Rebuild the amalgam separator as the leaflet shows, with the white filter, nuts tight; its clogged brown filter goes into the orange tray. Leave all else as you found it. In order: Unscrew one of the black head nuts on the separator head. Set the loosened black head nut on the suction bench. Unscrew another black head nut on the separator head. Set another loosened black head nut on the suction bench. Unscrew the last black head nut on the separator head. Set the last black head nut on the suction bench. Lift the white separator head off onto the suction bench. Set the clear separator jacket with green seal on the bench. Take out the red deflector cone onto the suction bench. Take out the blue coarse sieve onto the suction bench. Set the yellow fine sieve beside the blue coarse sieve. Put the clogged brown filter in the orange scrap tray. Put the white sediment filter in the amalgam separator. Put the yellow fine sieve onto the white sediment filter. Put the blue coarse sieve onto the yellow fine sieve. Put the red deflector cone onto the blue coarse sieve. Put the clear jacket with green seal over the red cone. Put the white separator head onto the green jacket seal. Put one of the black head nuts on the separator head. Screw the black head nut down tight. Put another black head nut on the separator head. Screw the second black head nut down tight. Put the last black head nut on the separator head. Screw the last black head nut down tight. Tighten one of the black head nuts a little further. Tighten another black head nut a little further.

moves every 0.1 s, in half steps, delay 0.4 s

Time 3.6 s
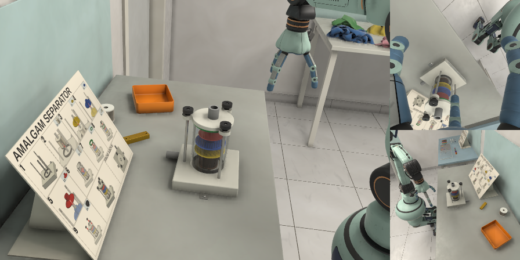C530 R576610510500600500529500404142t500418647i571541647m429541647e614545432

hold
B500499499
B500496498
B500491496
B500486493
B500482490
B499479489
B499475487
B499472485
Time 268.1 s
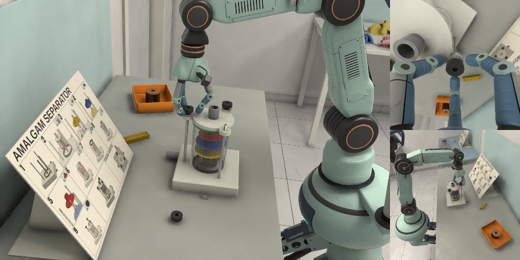C530 R505621478499600500400499500039t500472646i524514646m476514647e591548490

R500500500500392500500
R500500500500392500500
R500500500500392500500
R500500500500392500500
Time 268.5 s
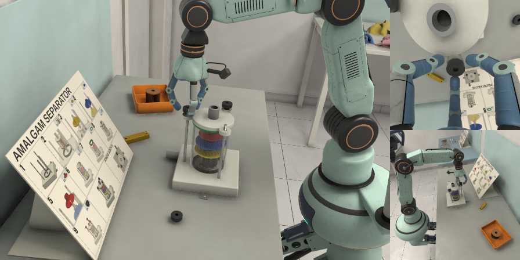C530 R505621478500600500433500425039t500472646i524514646m476514647e591548490

R500500500500390500500
R500500500500390500500
R500500500502390501500
R500500500502390501500
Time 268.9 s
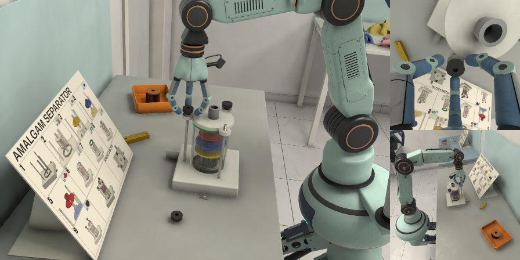C530 R505621478500600500510500400039t500472646i524514646m476514647e591548490

R500500500500392500500t500502500i499499500m502499500
R500500500500422500500t500505500i496498500m504498500
R500500500500468500500
Rt500505500m504498500
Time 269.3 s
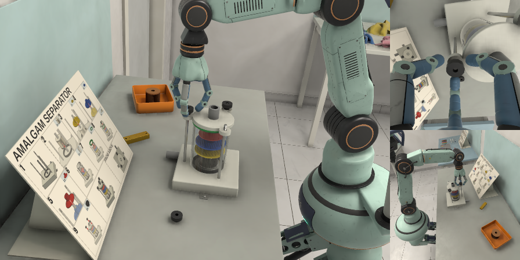C530 R505621478500600500581500441039t500472646i524514646m476514647e591548490

Rt500505500i496498500m504498500
Rt500505500m504498500
Rt500502500i496498500m500499500
Rt500499500i496498501
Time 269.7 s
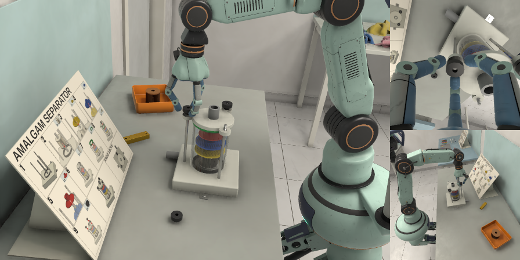C530 R505621478500600500600500492033t500476646i522512646m479512647e591548490

R500500500500532500500t500502499i499500500m502499499
R500500500500578500500t500509496i493496496m511494495
R500502500500602500500t500514494i487493492m516491492
R500500500500608500500t500515494i483491491m518489491
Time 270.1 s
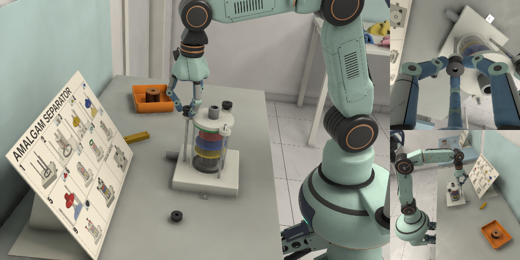C530 R505621478500600500600500492027t500480647i518511646m481511647e591548490

R500500500500608500500t500515493i481492490m518488490
R500500500500610500500t500516493i480492489m519486489
R500498500500612500500i479492489m518486489
R500500500500608500500
